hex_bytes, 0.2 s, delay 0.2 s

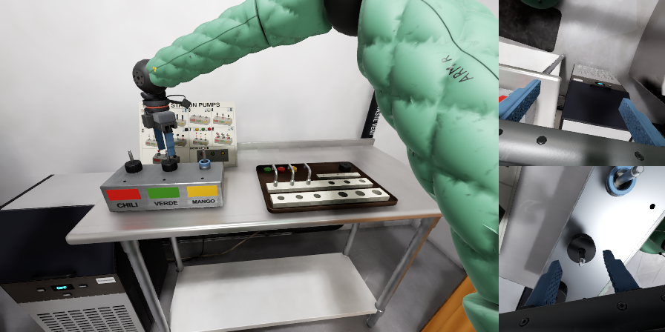R -264 240 578, 0 100 -1, 73 -1 -69, 58. L -550 143 277, 0 100 0, -99 0 -10, 110. Base. Head -6 27. Camera 1343, 0 46 89, 100 -1 0

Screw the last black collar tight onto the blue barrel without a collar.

8CF8737C17F980977B7947F57F8801800800800000800800800800800
